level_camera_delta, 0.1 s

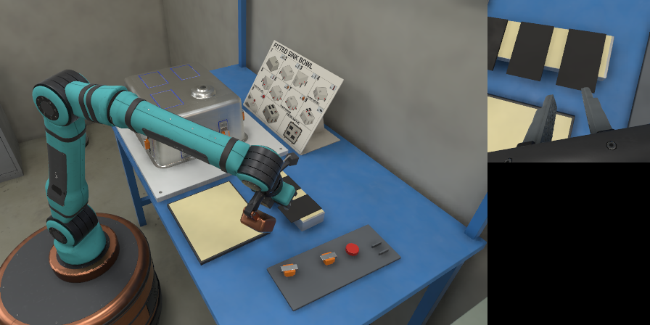R 99 708 708, 28 87 40, 81 0 -58, 35. Base. Camera 794, 0 63 78, 100 0 0

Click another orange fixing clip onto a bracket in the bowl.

R501502458501523499500 B500500500
